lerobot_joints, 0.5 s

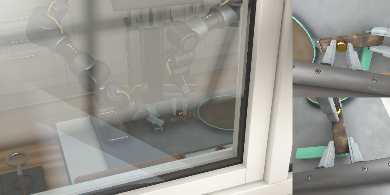R joints 75 31 -113 80 -21 28 50, 537 -90 59, -9 76 -64, 99 13 0, 29. L joints 77 -5 -93 65 -83 -11 146, 527 -12 76, 0 0 -100, -23 -97 0, 23. Torso joints 756. Camera 1884 -330 1003, -84 13 -53, 17 98 -4
{"right_j1.pos": 75.1, "right_j2.pos": 30.7, "right_j3.pos": -113.1, "right_j4.pos": 80.2, "right_j5.pos": -21.5, "right_j6.pos": 28.1, "right_j7.pos": 49.6, "right_grip.pos": 26, "left_j1.pos": 76.8, "left_j2.pos": -4.5, "left_j3.pos": -92.7, "left_j4.pos": 64.9, "left_j5.pos": -82.9, "left_j6.pos": -11.4, "left_j7.pos": 145.5, "left_grip.pos": 21, "t1.pos": 756.3}

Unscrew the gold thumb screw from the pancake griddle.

{"right_j1.pos": 75.1, "right_j2.pos": 30.6, "right_j3.pos": -113.1, "right_j4.pos": 80.1, "right_j5.pos": -21.5, "right_j6.pos": 28.1, "right_j7.pos": 49.6, "right_grip.pos": 0, "left_j1.pos": 76.8, "left_j2.pos": -4.6, "left_j3.pos": -92.9, "left_j4.pos": 64.8, "left_j5.pos": -82.8, "left_j6.pos": -11.2, "left_j7.pos": 145.4, "left_grip.pos": 32, "t1.pos": 756.4}
